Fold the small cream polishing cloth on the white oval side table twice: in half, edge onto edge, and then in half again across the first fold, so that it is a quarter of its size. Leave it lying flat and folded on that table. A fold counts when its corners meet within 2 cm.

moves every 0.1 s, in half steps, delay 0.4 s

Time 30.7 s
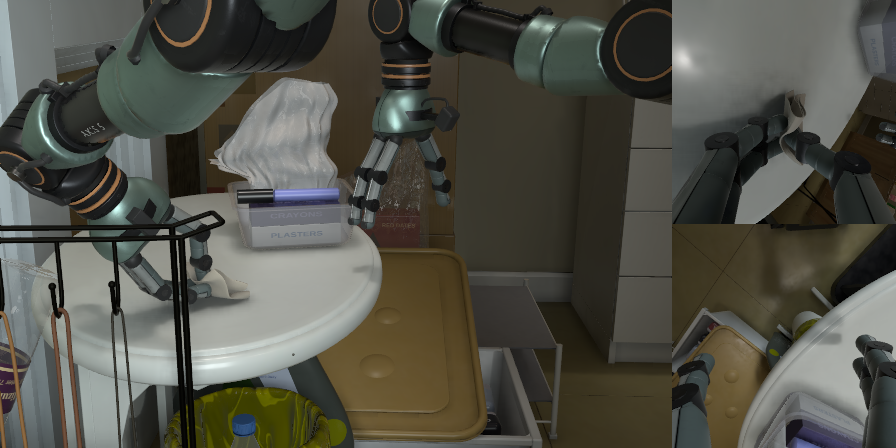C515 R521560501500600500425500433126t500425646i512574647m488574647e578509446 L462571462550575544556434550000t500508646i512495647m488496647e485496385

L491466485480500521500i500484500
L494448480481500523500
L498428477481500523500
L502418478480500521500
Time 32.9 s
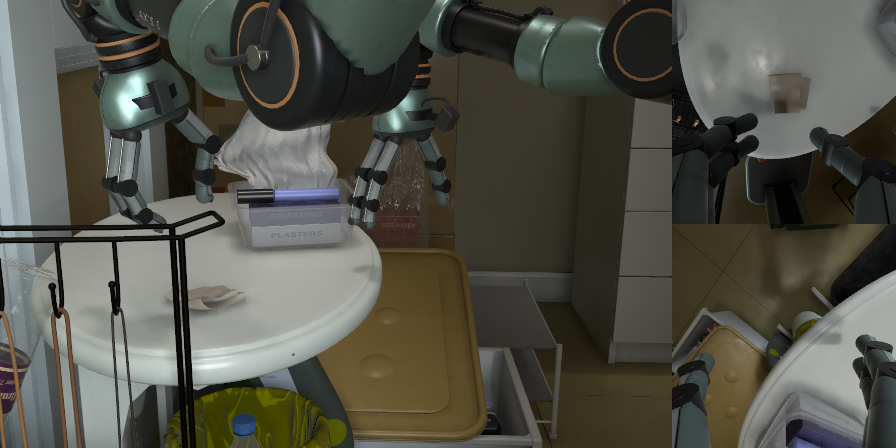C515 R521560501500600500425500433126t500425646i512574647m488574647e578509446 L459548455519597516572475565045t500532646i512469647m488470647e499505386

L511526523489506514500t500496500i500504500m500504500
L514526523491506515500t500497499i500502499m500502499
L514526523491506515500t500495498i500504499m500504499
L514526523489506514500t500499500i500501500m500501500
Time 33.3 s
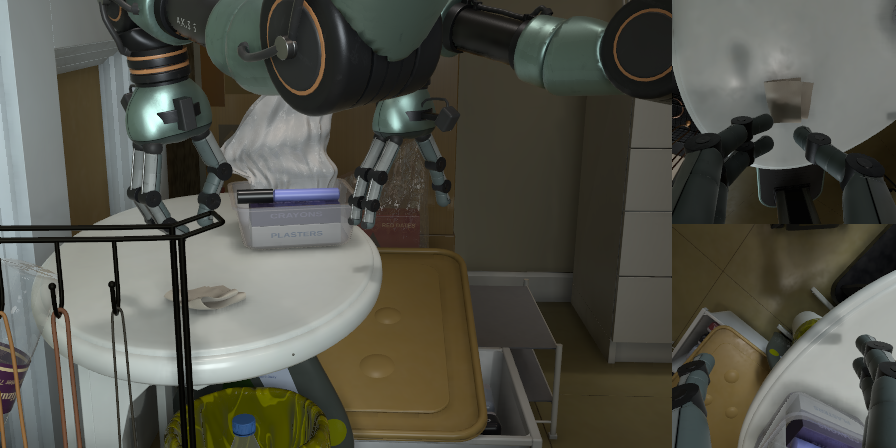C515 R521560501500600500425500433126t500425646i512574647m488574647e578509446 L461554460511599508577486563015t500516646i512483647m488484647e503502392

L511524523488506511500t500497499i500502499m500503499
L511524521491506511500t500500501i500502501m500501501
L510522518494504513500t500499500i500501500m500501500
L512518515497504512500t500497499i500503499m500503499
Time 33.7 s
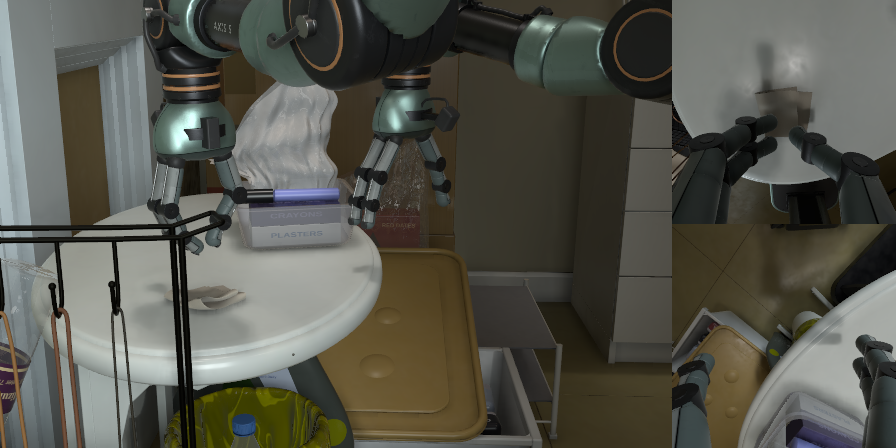C515 R521560501500600500425500433126t500425646i512574647m488574647e578509446 L464560465500600500580500560009t500513645i512486646m488487646e507498398

L507508507497502508500t500500501i500501500m500501500
Lt500501501
Lm500499501
hold
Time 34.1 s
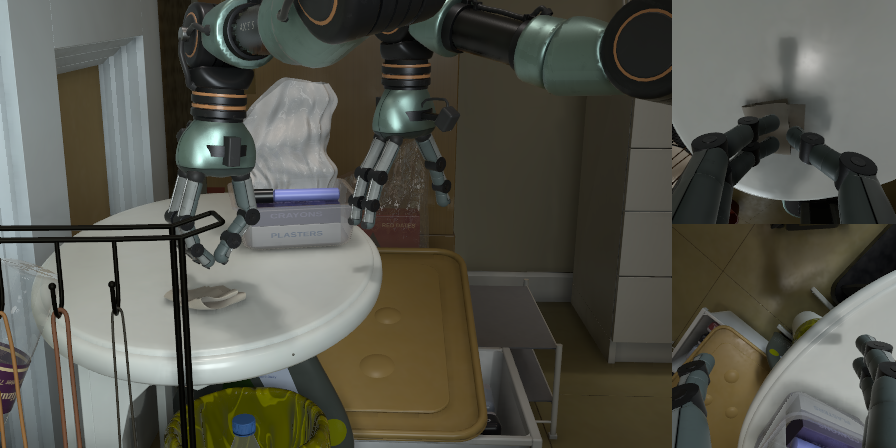C515 R521560501500600500425500433126t500425646i512574647m488574647e578509446 L465566470491599492582512556005t500511645i512488646m488489646e506490405

Lt500501500
hold
hold
L501496494
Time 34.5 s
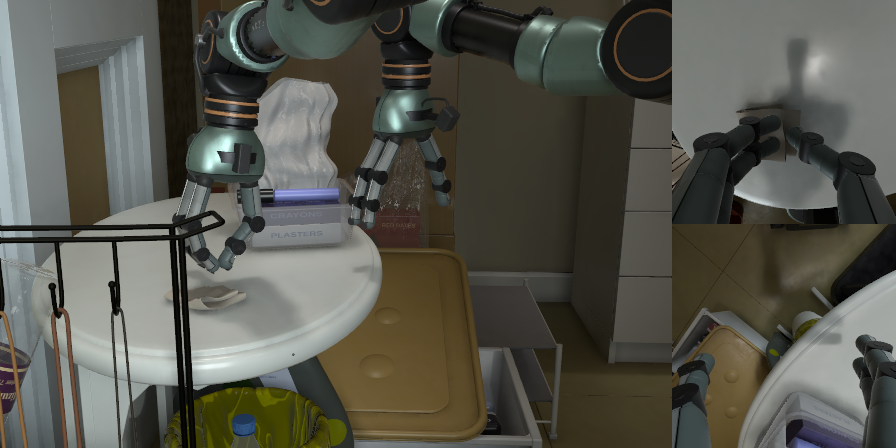C515 R521560501500600500425500433126t500425646i512574647m488574647e578509446 L466567472488599491582515555005t500511646i512489646m488489647e506488407

hold
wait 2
L502508497502500501500
L503518495503500502500
L503522492502500504500
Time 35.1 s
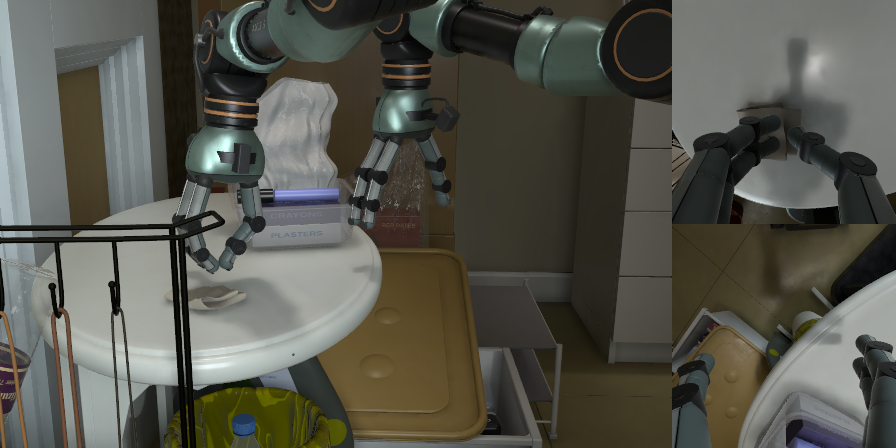C515 R521560501500600500425500433126t500425646i512574647m488574647e578509446 L466567471488599491582515555006t500512646i512489646m488489647e507489407

L501520494502500504500
L502516497503500502500
L502514497
hold
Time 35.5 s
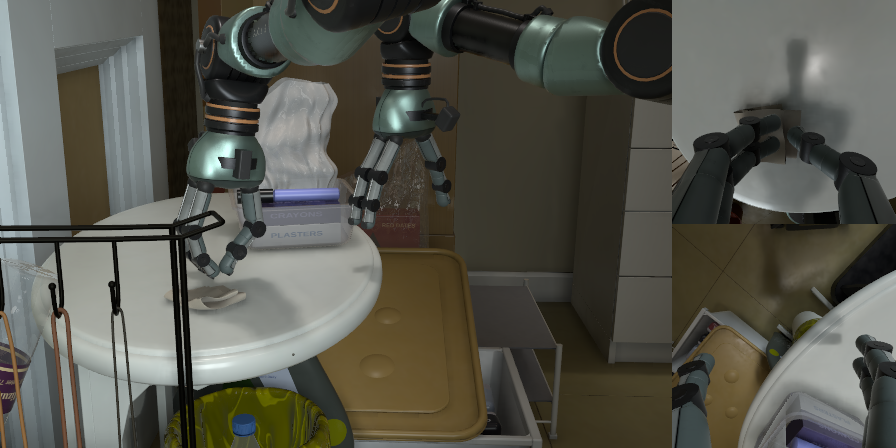C515 R521560501500600500425500433126t500425646i512574647m488574647e578509446 L466569471487599492582515555006t500512646i512489646m488489647e507490406

hold
Lt500502501
L500502496
Lt500503501
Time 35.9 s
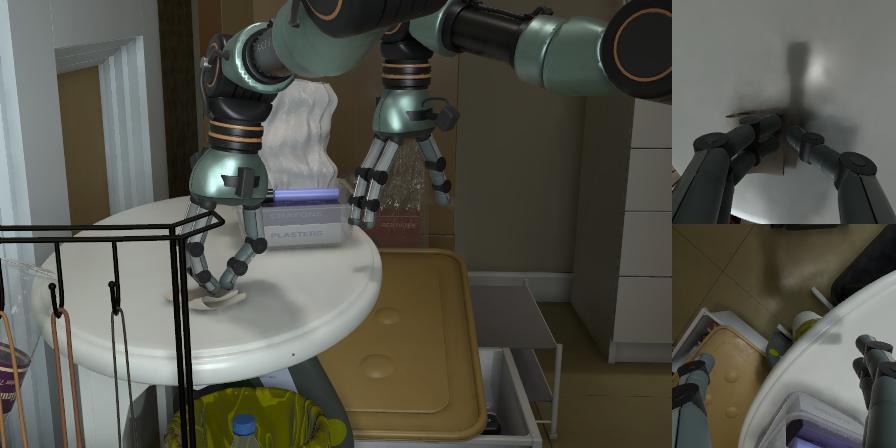C515 R521560501500600500425500433126t500425646i512574647m488574647e578509446 L466573471485599494582516555004t500511645i512489646m488489647e507490406

hold
Lt500498501i500504500m500504500
Lm500505500
L500502496499500502500t500497501i500505500m500505500
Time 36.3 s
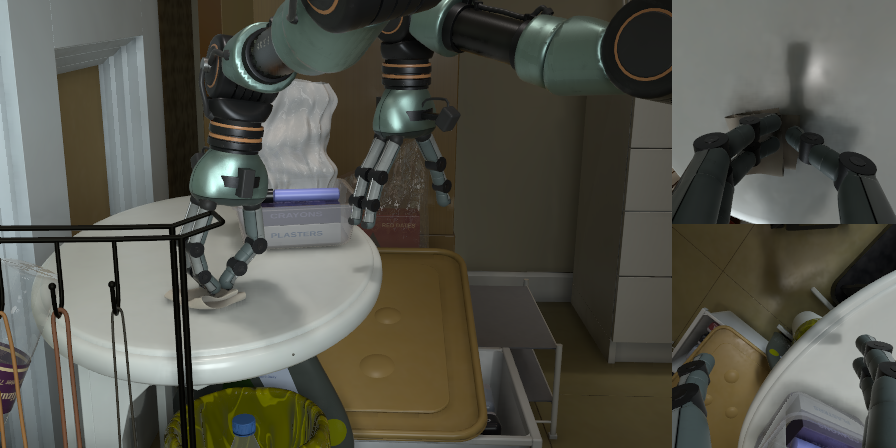C515 R521560501500600500425500433126t500425646i512574647m488574647e578509446 L466573471485599494582516555004t500510645i512489646m488489647e507489406

Lt500496501i500505500m500506500
L503502495499500502500t500496500i500505500m500506499
Lt500496500i500505500m500506499
Lt500496500i500505500m500505500
Lt500497499i500503499m500503499
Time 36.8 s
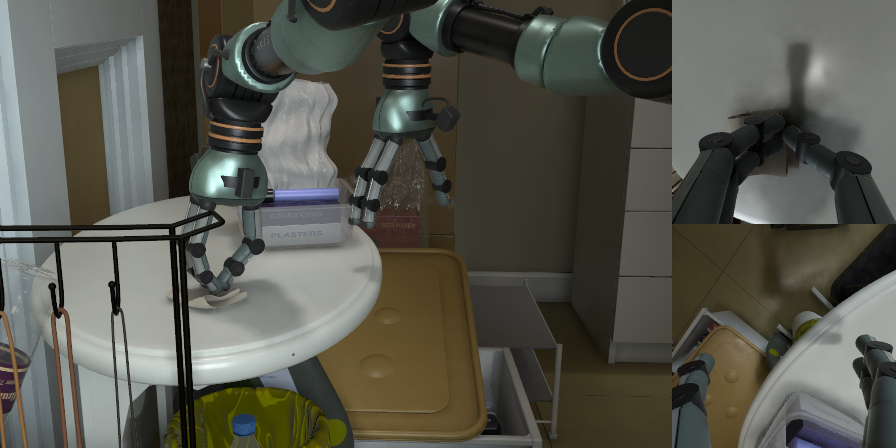C515 R521560501500600500425500433126t500425646i512574647m488574647e578509446 L466573471485599494582516555000t500507645i512493647m488493647e507489406

Lt500493497i500506497m500506497
Lt500490495i500509496m500509496
hold
L503502495i500507497
hold
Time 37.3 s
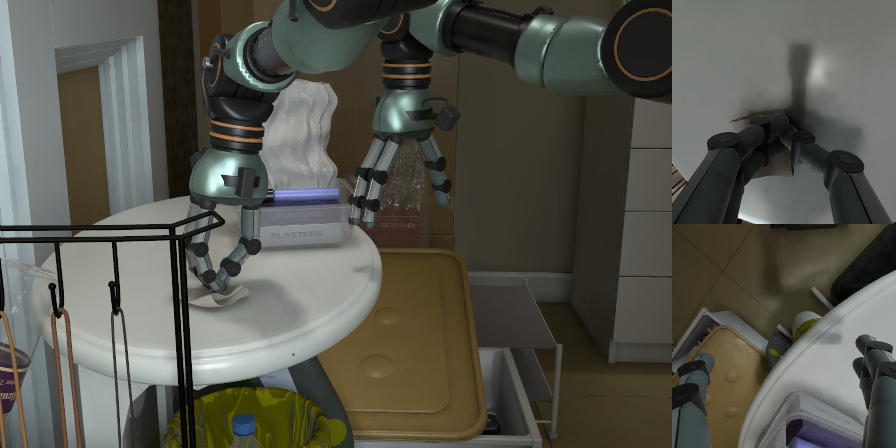C515 R521560501500600500425500433126t500425646i512574647m488574647e578509446 L466573471484598493582517555000t500504646i512496647m488497647e507489406

L503500495m500506497
L503488495500500496500t500499498i500499498m500499499
L501474494499500490500t500516500i500484500m500483501
L498462492499498490500t500528501i500474501m500471501
L494454487499498490500t500527501i500478501m500474501
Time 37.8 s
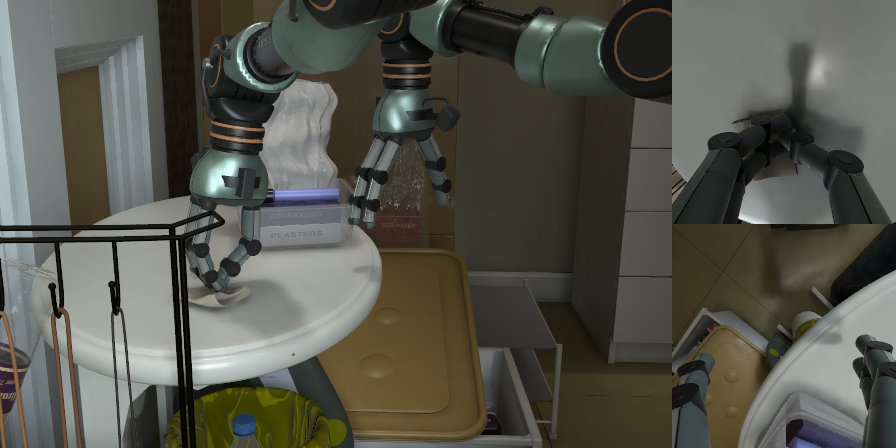C515 R521560501500600500425500433126t500425646i512574647m488574647e578509446 L466573471484598493582517555000t500503645i512497647m488499646e507489406

L491454473504494486500t500519500i500482500m500481500
L487454461511492483500
L483452452517490480500
L479446447521490478500t500501500i500497500
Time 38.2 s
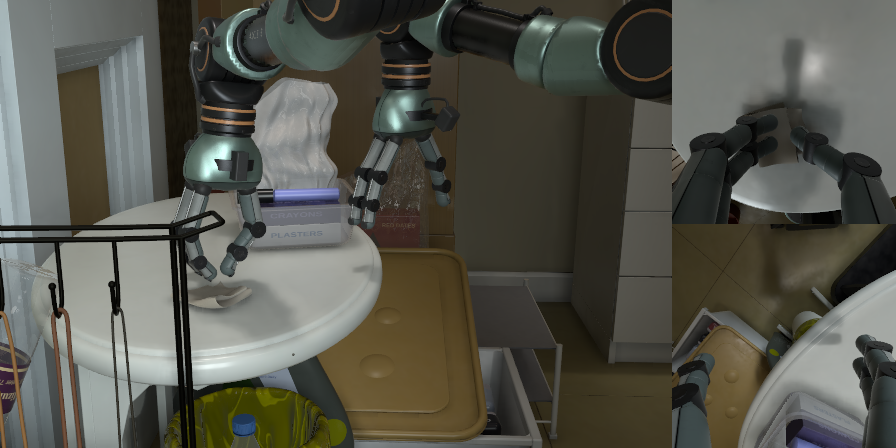C515 R521560501500600500425500433126t500425646i512574647m488574647e578509446 L466568470490599493582512556022t500520646i512481647m488481647e507490405

L477442443522488476500
L477444443521488473500
L482456453518492478500
L492478479509496489500
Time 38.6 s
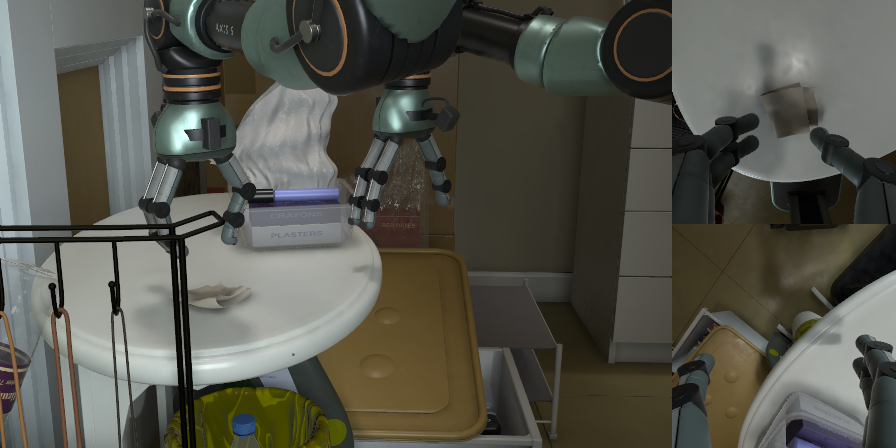C515 R521560501500600500425500433126t500425646i512574647m488574647e578509446 L463558462504600502579496561047t500533645i512469647m488469647e507500397

L499492494
hold
hold
hold
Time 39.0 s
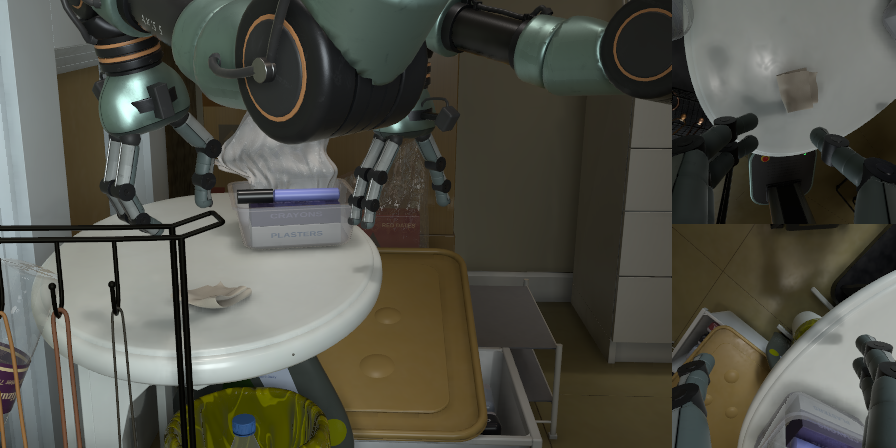C515 R521560501500600500425500433126t500425646i512574647m488574647e578509446 L459548452519597517572475564048t500533645i512468647m488468647e500507384

hold
L502500501
hold
hold
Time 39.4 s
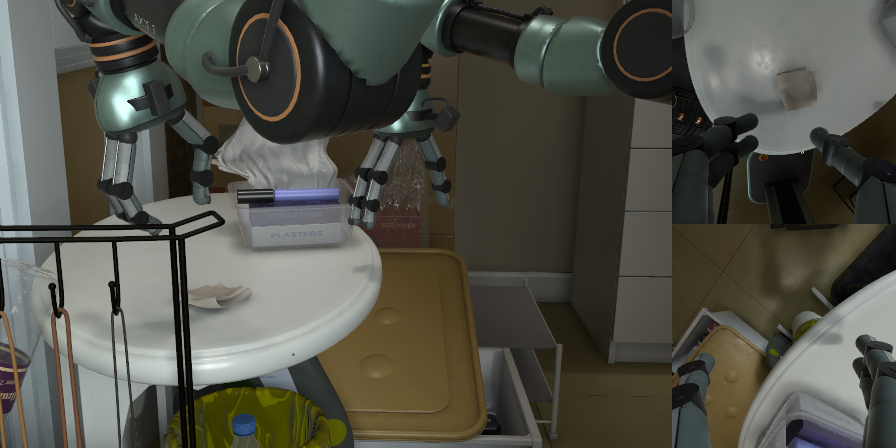C515 R521560501500600500425500433126t500425646i512574647m488574647e578509446 L459547452519597517572474564048t500533645i512468647m488468647e499507383

hold
R501502498 L501500498
R501514498e499514502 L501512498e498512503
R503526499e499528502 L501526498e498526503
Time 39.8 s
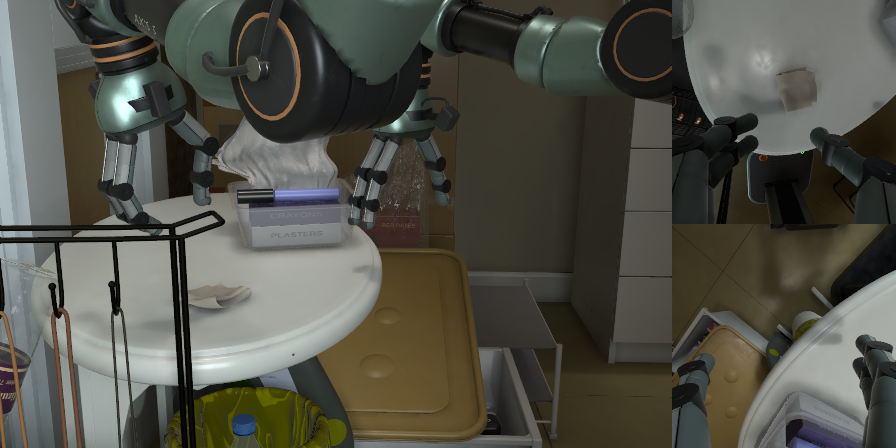C515 R521560501500600500425500433126t500425646i512574647m488574647e578509446 L459548452519597517572474564048t500533645i512468647m488468647e499506383

R503526499e498530503 L501528498e498530503
R500514500e498516503 L503514499e498516503
L503502499
hold
hold
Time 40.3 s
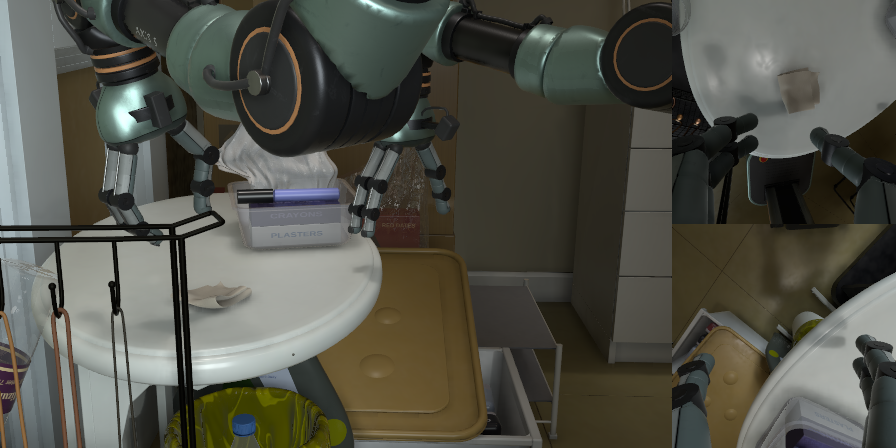C515 R521563501500600500425500433126t500425646i512574647m488574647e578512446 L459551452519597517572474564048t500533645i512468647m488468647e499510383

hold
L505506510495500504500t500495500i500505500m500505500
L510514522492500509500t500488500i500512500m500512500
R503498499 L515518528490498513500t500488500i500512500m500512500
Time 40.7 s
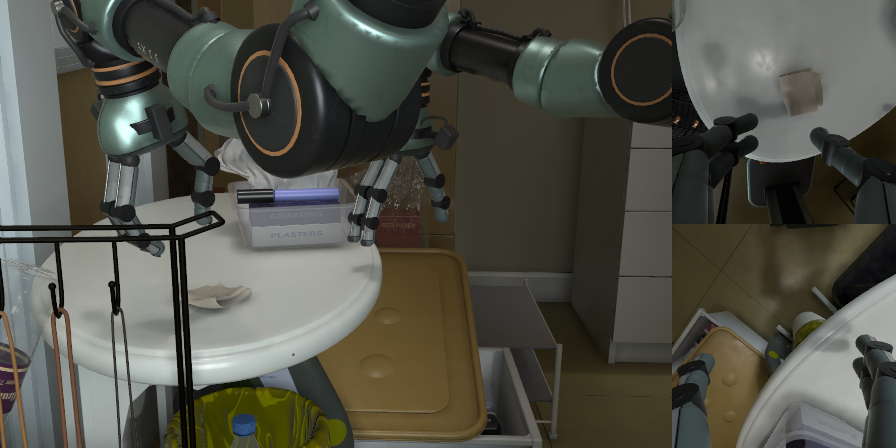C515 R521565501500600500425500433126t500425646i512574647m488574647e578514446 L459553452519597518572474564048t500533645i512468647m488468647e499512383

L515518528490498513500t500488500i500512500m500512500
L514518530490498513500t500488500i500512500m500513500
L512520531490498513500t500498499i500502499m500502499
L513520532490498513500t500494498i500505498m500505498
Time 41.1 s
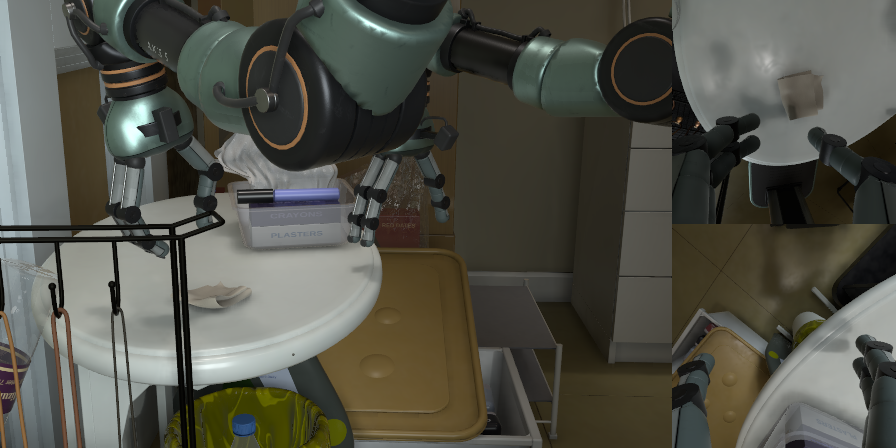C515 R521565501500600500425500433126t500425646i512574647m488574647e578514446 L459555455516598514573478565040t500529645i512472647m488472647e501511386

L514520530490498513500t500498500i500502500m500502500
L514520530490498513500t500496500i500504500m500504500
L513520529490500513500t500495499i500505499m500505499
L510520525491500511500t500499500i500502500m500502500
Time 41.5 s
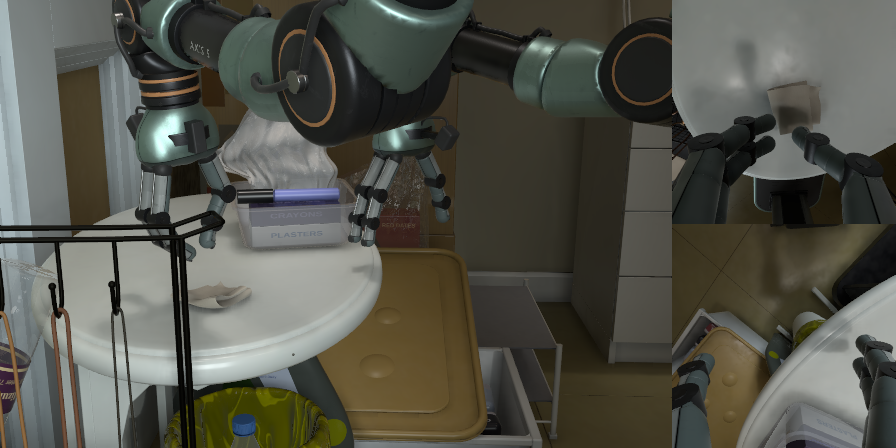C515 R521565501500600500425500433126t500425646i512574647m488574647e578515446 L462560461507600506573490568013t500515645i512485647m488485647e505507393

L511520521493498507500
L506520513495498504500t500498500i500502500m500502500
L506520506498500503500t500501500i500499500m500499500
L503520499t500497499i500502499m500502499
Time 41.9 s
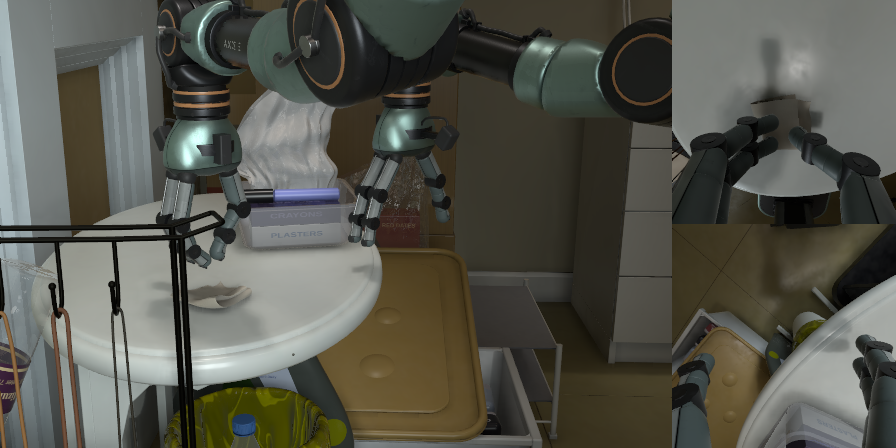C515 R521565501500600500425500433126t500425646i512574647m488574647e578515446 L464565468498600498573503569007t500512645i512488646m488488646e507501401

L502520497t500501500i500499500m500500501
L501518498t500497499i500502499m500503499
L501516498t500495499i500504499m500505499
Lt500494498i500505499m500505498
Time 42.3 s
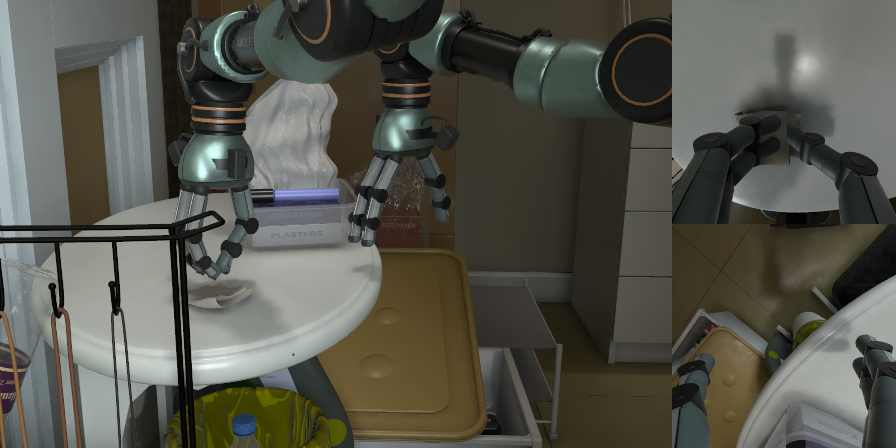C515 R521565501500600500425500433126t500425646i512574647m488574647e578515446 L466570472494600494572509569004t500511644i512490646m488490646e505494406

Li500504499
L503504495t500497499i500503499m500503499
Lt500499500i500501500m500501500
Lt500501501i500500501m500500501
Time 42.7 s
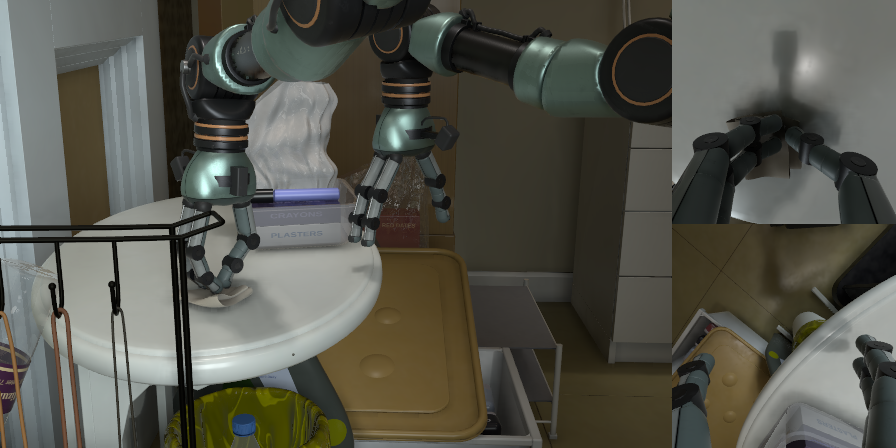C515 R521565501500600500425500433126t500425646i512574647m488574647e578515446 L466574472494600494572509569000t500509644i512491645m488492645e503491407

Lt500499500m500501500
Lt500498499i500502500m500502500
Lt500497499m500503500
Li500503499
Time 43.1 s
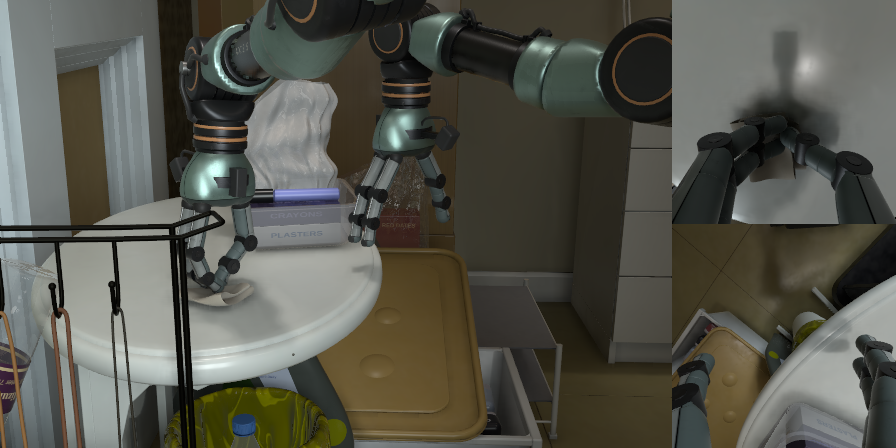C515 R521565501500600500425500433126t500425646i512574647m488574647e578514446 L465574472493600494572509569000t500506643i512494645m488494645e503491407

hold
Lt500497499m500503499
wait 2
L505498496
L505494496t500501500i500499500m500501500
L503486495t500506502i500495502m500495502
L502476497499500502500t500509503i500493502m500493502
L502472497i500493502m500493502
L502470497t500505501
L502472497498500499500
